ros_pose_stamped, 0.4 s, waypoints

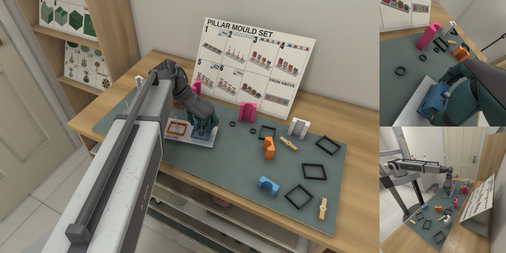R 603 294 68, -2 -2 -100, 49 -87 1, 51, tips 14 13 122, 24 79 123, 6 79 123, -8 29 64, -17 31 56. Base. Camera 158 -107 710, 46 49 -74, 70 -71 -3
pose: {position: {x: 0.6029, y: 0.2944, z: 0.0679}, orientation: {x: 0.967, y: 0.253, z: -0.012, w: 0.008}}
gripper: {position: 0.0508}
thumb: {thumb_x: 0.0140, thumb_y: 0.0130, thumb_z: 0.1223}
index: {index_x: 0.0236, index_y: 0.0789, index_z: 0.1231}
middle: {middle_x: 0.0064, middle_y: 0.0787, middle_z: 0.1231}
ring: {ring_x: -0.0077, ring_y: 0.0291, ring_z: 0.0639}
little: {little_x: -0.0167, little_y: 0.0315, little_z: 0.0560}
base: {forward: 0.0000, left: 0.0000, turn_left: 0.000}

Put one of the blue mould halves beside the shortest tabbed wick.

pose: {position: {x: 0.6028, y: 0.2939, z: 0.0574}, orientation: {x: 0.967, y: 0.254, z: -0.007, w: 0.005}}
gripper: {position: 0.0514}
thumb: {thumb_x: 0.0141, thumb_y: 0.0120, thumb_z: 0.1223}
index: {index_x: 0.0236, index_y: 0.0796, index_z: 0.1227}
middle: {middle_x: 0.0060, middle_y: 0.0795, middle_z: 0.1231}
little: {little_x: -0.0159, little_y: 0.0311, little_z: 0.0576}
base: {forward: 0.0005, left: -0.0002, turn_left: 0.000}
